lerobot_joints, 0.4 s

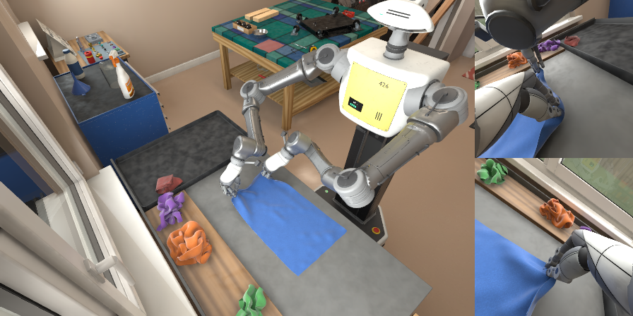R joints 39 50 -62 105 25 -58 67, 656 -208 63, -1 9 -100, 100 9 0, 0, tips 17 41 135, 25 52 135, 8 54 136, -11 52 132. L joints 66 8 -102 104 16 -80 127, 455 -208 62, -1 -26 -97, -100 8 -1, 0, tips 18 -45 135, 26 -56 136, 7 -53 135, -11 -51 132. Torso joints 781. Base. Camera 1027 448 1061, -37 -59 -72, -81 59 -7
{"right_j1.pos": 38.6, "right_j2.pos": 49.8, "right_j3.pos": -61.7, "right_j4.pos": 104.6, "right_j5.pos": 25.4, "right_j6.pos": -57.6, "right_j7.pos": 67.4, "right_grip.pos": 0, "right_thumb_x.pos": 16.9, "right_thumb_y.pos": 41.1, "right_thumb_z.pos": 134.9, "right_index_x.pos": 25.3, "right_index_y.pos": 51.6, "right_index_z.pos": 134.9, "right_middle_x.pos": 8.1, "right_middle_y.pos": 53.6, "right_middle_z.pos": 136.5, "right_ring_x.pos": -11.1, "right_ring_y.pos": 51.6, "right_ring_z.pos": 131.6, "left_j1.pos": 65.9, "left_j2.pos": 8.0, "left_j3.pos": -101.5, "left_j4.pos": 104.2, "left_j5.pos": 16.4, "left_j6.pos": -79.9, "left_j7.pos": 127.1, "left_grip.pos": 0, "left_thumb_x.pos": 17.5, "left_thumb_y.pos": -45.1, "left_thumb_z.pos": 135.1, "left_index_x.pos": 26.1, "left_index_y.pos": -56.3, "left_index_z.pos": 136.4, "left_middle_x.pos": 6.8, "left_middle_y.pos": -52.9, "left_middle_z.pos": 134.8, "left_ring_x.pos": -10.9, "left_ring_y.pos": -50.9, "left_ring_z.pos": 131.6, "t1.pos": 780.7, "forward.pos": 0.0, "left.pos": 0.0, "turn_left.pos": 0.0}

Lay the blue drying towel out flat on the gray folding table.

{"right_j1.pos": 37.6, "right_j2.pos": 49.7, "right_j3.pos": -61.6, "right_j4.pos": 103.9, "right_j5.pos": 23.9, "right_j6.pos": -58.4, "right_j7.pos": 68.6, "right_grip.pos": 0, "right_thumb_x.pos": 19.9, "right_thumb_y.pos": 67.1, "right_thumb_z.pos": 124.9, "right_index_x.pos": 21.4, "right_index_y.pos": 39.7, "right_index_z.pos": 129.6, "right_middle_x.pos": 6.1, "right_middle_y.pos": 44.3, "right_middle_z.pos": 131.7, "right_ring_x.pos": -11.1, "right_ring_y.pos": 52.3, "right_ring_z.pos": 131.6, "left_j1.pos": 69.3, "left_j2.pos": 3.5, "left_j3.pos": -103.1, "left_j4.pos": 100.5, "left_j5.pos": 22.8, "left_j6.pos": -83.1, "left_j7.pos": 131.9, "left_grip.pos": 0, "left_thumb_x.pos": 20.5, "left_thumb_y.pos": -68.1, "left_thumb_z.pos": 126.1, "left_index_x.pos": 21.4, "left_index_y.pos": -39.7, "left_index_z.pos": 130.2, "left_middle_x.pos": 6.5, "left_middle_y.pos": -48.2, "left_middle_z.pos": 132.4, "left_ring_x.pos": -10.9, "left_ring_y.pos": -51.6, "left_ring_z.pos": 131.6, "t1.pos": 781.9, "forward.pos": -0.2, "left.pos": 0.0, "turn_left.pos": 0.0}
